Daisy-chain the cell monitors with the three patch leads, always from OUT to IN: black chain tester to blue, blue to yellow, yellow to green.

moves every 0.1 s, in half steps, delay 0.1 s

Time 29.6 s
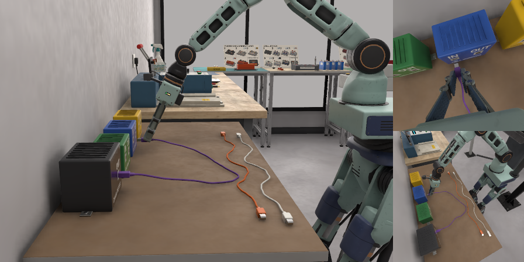C513 R462577579458591498496500600016e561459582

R497502499
hold
hold
R494500501
R487500499
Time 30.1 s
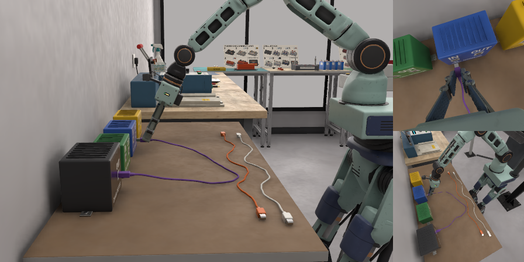C513 R462577579458591498496500600016e561460582

R484500498
R484500498501498502500
R486498497
R486500497
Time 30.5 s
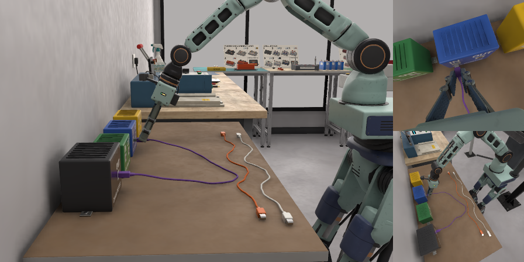C513 R459577579457590498496500600016e559462582

hold
hold
hold
R488500499
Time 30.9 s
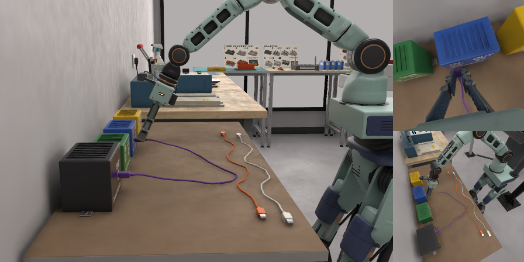C513 R458577579458591499496500600016e559463582

R482500499
R480502500
R478502499
hold
